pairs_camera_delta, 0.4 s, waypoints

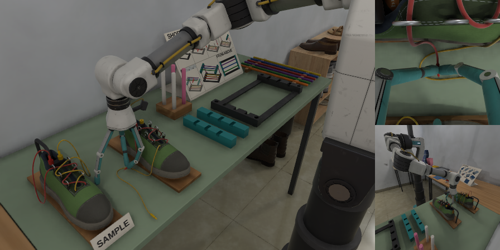R -180 118 890, -1 84 55, 29 53 -80, 61, tips 0 -4 199, 4 4 199, -87 50 198. Camera 1419, 1 -84 -54

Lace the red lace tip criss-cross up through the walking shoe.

position x=+0 y=-22 z=-15 rotation rx=-1.9 ry=-1.9 rz=+0.5 grip=-2 thumb thumb_x=+0 thumb_y=+6 thumb_z=-2 index index_x=-6 index_y=-9 index_z=-4 middle middle_x=+0 middle_y=+0 middle_z=+0
